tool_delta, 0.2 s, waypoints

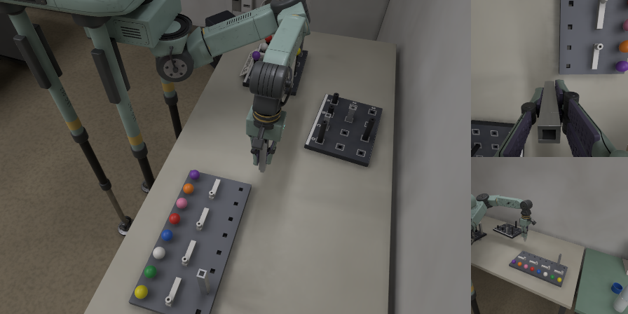R 63 717 580, 0 100 -1, -95 0 30, 17. Base. Camera 876, -1 78 63, 100 1 0

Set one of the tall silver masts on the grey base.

R455470487500499501483 B500500500
